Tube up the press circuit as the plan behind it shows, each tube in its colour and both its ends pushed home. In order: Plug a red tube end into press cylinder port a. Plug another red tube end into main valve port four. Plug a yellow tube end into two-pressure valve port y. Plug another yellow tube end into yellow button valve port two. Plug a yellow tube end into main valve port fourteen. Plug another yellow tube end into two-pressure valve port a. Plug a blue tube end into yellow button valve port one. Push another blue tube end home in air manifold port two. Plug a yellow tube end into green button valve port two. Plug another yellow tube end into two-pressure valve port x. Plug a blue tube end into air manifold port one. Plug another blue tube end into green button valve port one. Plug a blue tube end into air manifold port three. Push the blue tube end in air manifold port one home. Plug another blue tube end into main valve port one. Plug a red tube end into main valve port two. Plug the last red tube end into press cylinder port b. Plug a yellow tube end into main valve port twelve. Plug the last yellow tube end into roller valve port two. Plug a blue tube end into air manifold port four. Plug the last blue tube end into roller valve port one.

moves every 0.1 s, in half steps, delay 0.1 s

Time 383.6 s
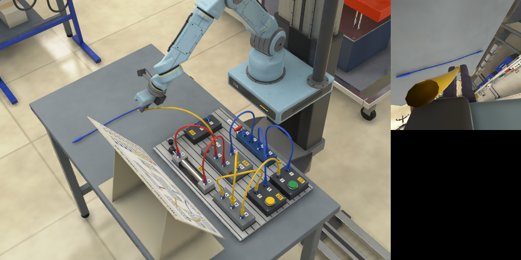C548 R435816567447585495445462426008e515727613

R517496508495506486500
R523496512490508481500
R529496511488508475500
R531494513487510473500
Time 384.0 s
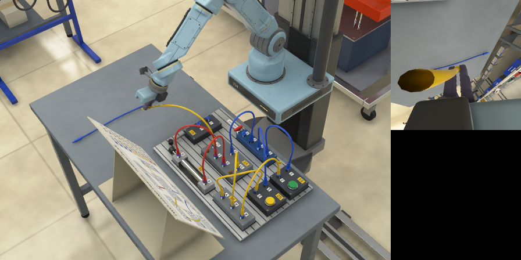C548 R440815570459591492437465431007e513725620

R531494513487510473500
R533494511487510473500
R533494511485510473500
R535496509486510475500
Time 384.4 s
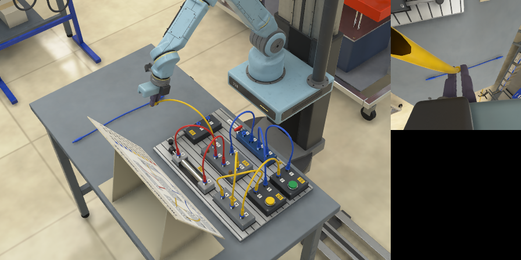C548 R448814572477596485425472440008e511723627

R537498509484510475500
R537498507484510475500
R537500505484510477500
R540502502482512478500
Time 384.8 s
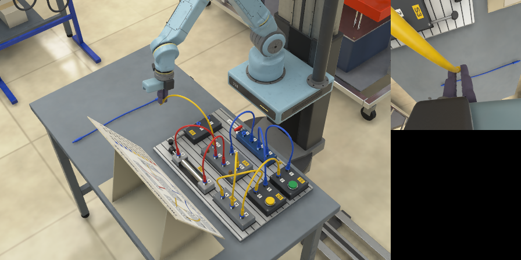C548 R455813573491597476417479448008e511722632

R540504500482512478500
R540506498482510478500
R542508496480512478500
R544508494480512478500
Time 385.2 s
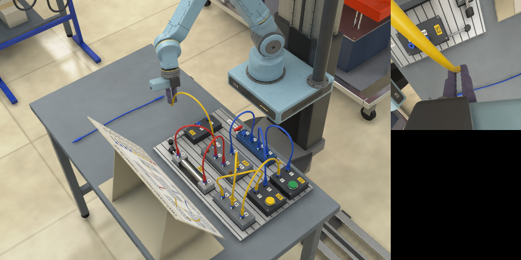C548 R465815573505592460410488459008e510721640

R547510492480512480500
R557516483480514482500
R566522476480516484500
R560532470481516486500e479510510
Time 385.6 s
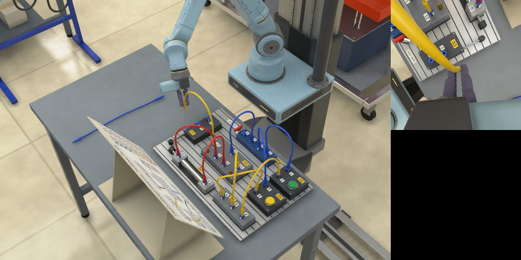C548 R478818569513583446405496470008e509721644

R545538470483514488500
R528538477489510491500
R515530489493508495500
R506516495
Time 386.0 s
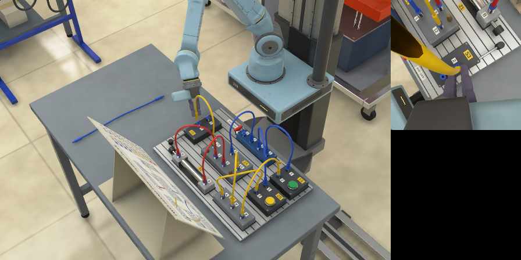C548 R484825565514577438402500478008e502725646

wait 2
R500500500
hold
R502504498502500502500
R504506498504500502500
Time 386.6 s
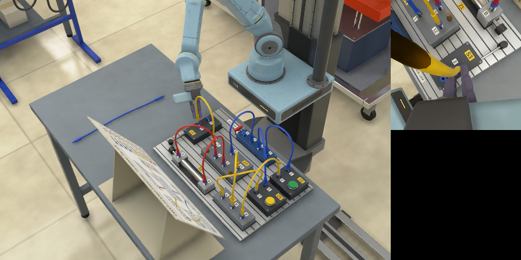C548 R485827564513577437402500479008e499726646

R504506500
hold
R500500500
hold
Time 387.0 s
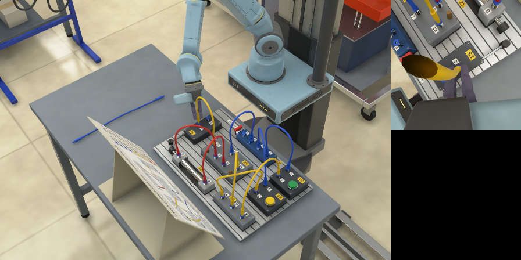C548 R485828564513578439402500479008e499726645

hold
R500502500
hold
R500506500
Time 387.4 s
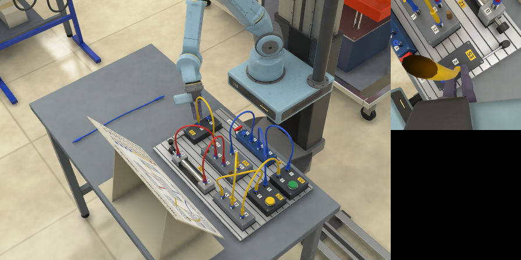C548 R485828564513578439402500479008e499726645

R500508500
hold
hold
R500508498
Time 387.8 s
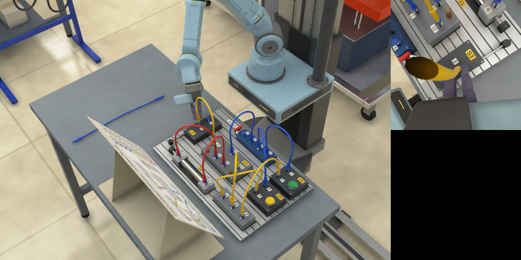C548 R485829564513578439402499479008e498727646

R500514498
R500516498
R500518496
R500520496
